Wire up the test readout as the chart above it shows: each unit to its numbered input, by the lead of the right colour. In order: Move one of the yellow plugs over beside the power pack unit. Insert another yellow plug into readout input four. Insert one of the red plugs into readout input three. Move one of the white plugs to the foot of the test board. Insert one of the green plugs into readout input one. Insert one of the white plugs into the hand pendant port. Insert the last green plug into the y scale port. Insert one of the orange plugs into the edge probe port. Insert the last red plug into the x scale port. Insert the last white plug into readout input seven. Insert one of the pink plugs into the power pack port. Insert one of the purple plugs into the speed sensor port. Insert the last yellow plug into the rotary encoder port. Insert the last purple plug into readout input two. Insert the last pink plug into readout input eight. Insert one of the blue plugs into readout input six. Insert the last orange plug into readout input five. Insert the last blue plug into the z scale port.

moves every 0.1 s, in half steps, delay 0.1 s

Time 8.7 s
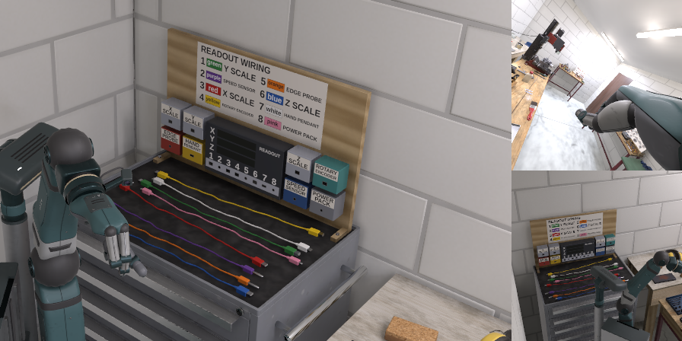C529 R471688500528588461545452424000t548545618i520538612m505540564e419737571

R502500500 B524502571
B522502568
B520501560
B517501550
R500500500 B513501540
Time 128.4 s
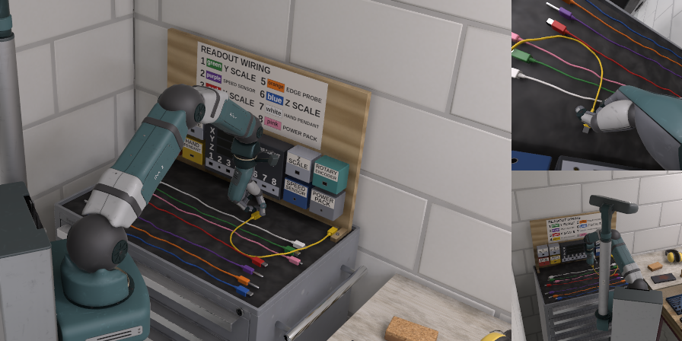C529 R521776697552580530431560460000t552548615i520545620m505540564e474675628

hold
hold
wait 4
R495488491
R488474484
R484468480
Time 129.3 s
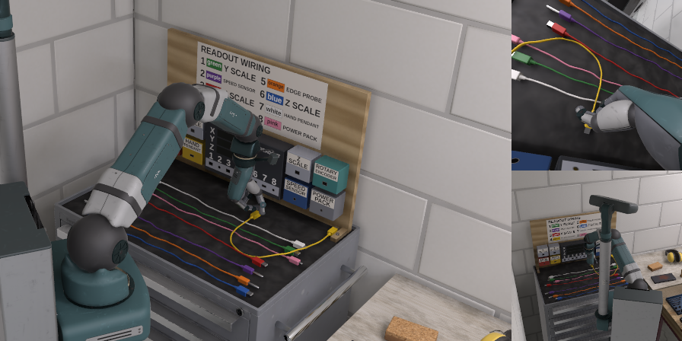C529 R520774696552580530431560460000t552548615i520545620m505540564e473672626

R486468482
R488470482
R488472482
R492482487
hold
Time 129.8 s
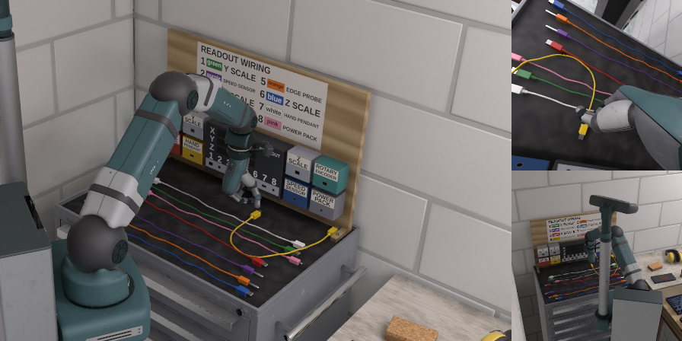C529 R516766691552580530431560460000t552548615i520545620m505540564e471665622

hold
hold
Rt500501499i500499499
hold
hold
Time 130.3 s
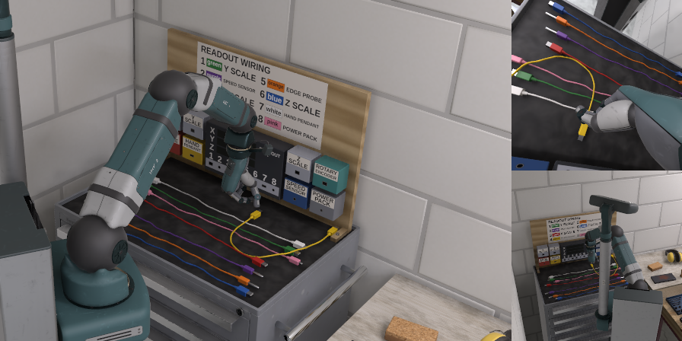C529 R517767691552580530431560460000t552550613i520543618m505540564e471665622

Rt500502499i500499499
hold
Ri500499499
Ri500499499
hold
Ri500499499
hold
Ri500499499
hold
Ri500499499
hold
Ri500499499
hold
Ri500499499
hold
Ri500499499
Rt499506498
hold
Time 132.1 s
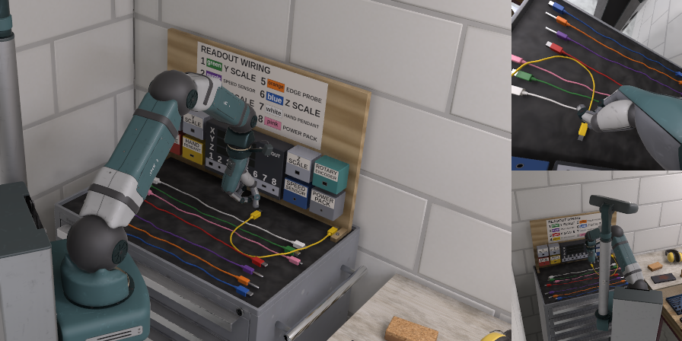C529 R517767691552580530431560460000t552550613i521540615m505540564e471665622

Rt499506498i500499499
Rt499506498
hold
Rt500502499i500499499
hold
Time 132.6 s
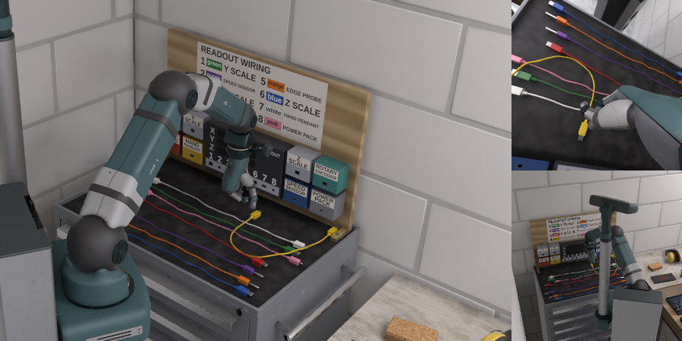C529 R517767691552580530431560460000t551560610i520539614m505540564e471665622

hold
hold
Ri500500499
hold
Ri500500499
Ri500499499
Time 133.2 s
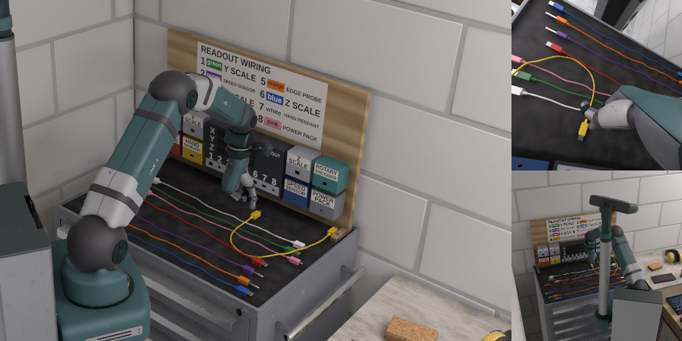C529 R517767691552580530431560460000t551559610i520538611m505540564e471665622

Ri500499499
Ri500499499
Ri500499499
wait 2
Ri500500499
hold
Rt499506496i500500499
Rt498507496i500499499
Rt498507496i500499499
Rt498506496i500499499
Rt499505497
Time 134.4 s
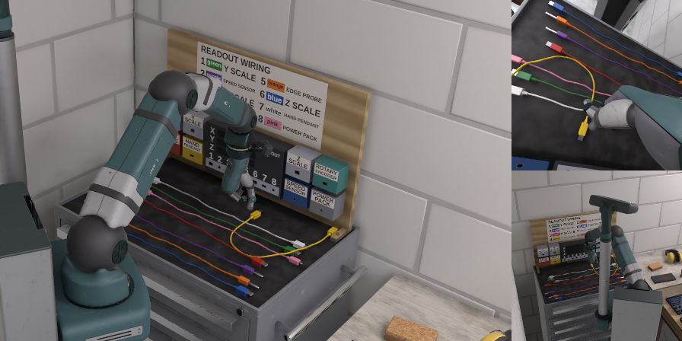C529 R517767691552580530431560460000t549567605i520536609m505540564e471665622

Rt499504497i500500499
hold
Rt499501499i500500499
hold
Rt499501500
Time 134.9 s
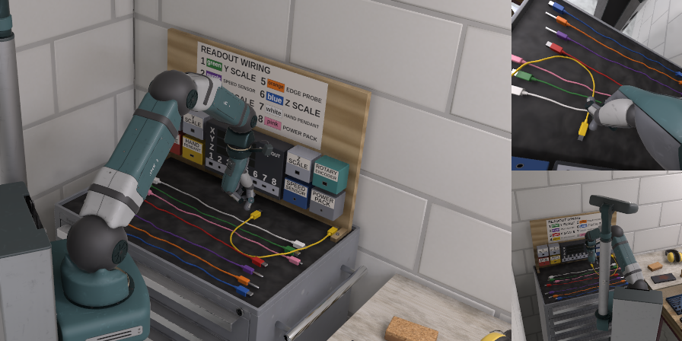C529 R517767691552580530431560460000t547572602i520535607m505540564e471665622

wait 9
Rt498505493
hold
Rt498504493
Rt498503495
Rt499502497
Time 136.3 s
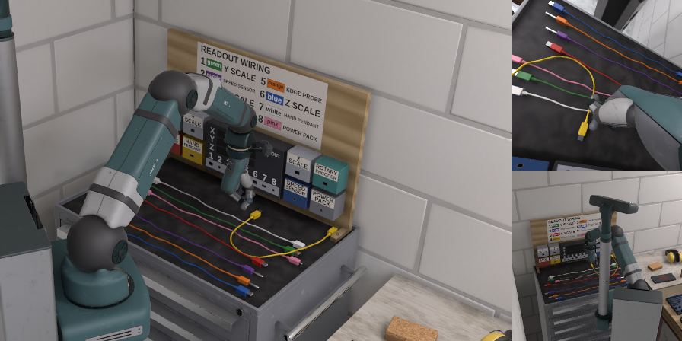C529 R517767691552580530431560460000t544578593i520535607m505540564e471665622

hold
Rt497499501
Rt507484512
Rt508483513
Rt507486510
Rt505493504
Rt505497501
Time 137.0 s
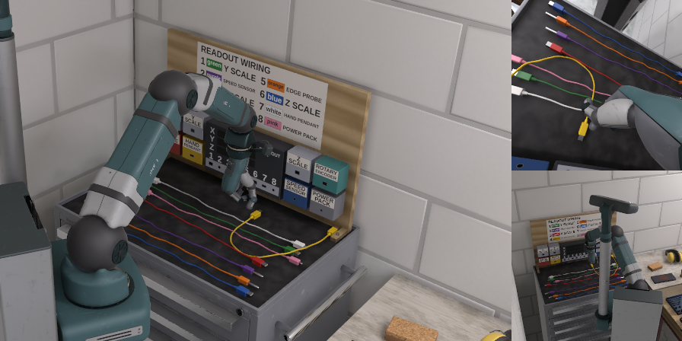C529 R517767691552580530431560460000t551562606i520535607m505540564e471665622

hold
Rt503500500
Rt501500500
Rt500499501
hold
Rt500499501
Rt500499501
hold
Rt500499501
hold
hold
Rt500500501
hold
Rt500500501
Rt500499501
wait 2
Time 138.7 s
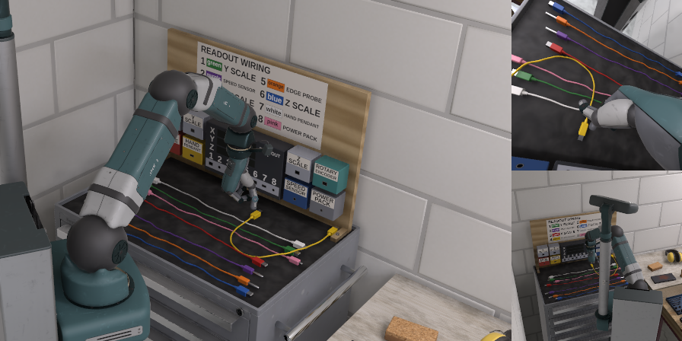C529 R517767691552580530431560460000t556557610i520535607m505540564e471665622

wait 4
Rt491512494
Rt494512493
Rt495510493
Rt496506495
hold
hold
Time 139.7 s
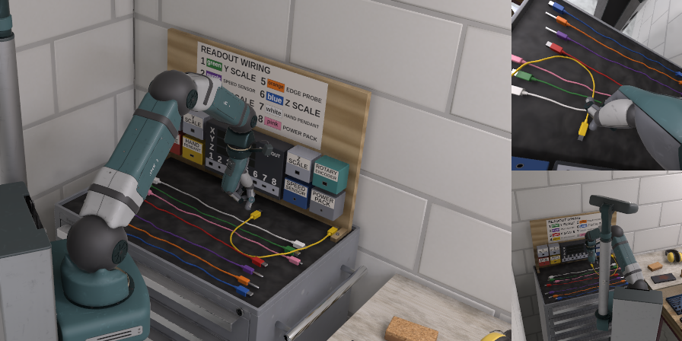C529 R517767691552580530431560460000t547571602i520535607m505540564e471665622

Rt498501499
Rt500501499
Rt501501499
hold
Rt501500498
hold
Rt501500499
Rt501500499
Rt501501499
hold
Rt501500499
hold
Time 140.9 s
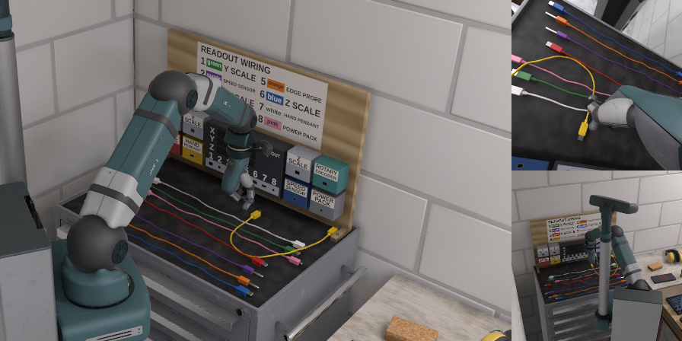C529 R517767691552580530431560460000t549573596i520535607m505540564e471665622

hold
Rt501500499
hold
hold
Rt501501499
hold
hold
Rt501500500
Rt501500500
Rt501500500
Rt501500500
Rt501500500
hold
Rt501500499
hold
hold
Rt501500499
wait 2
Rt501500500
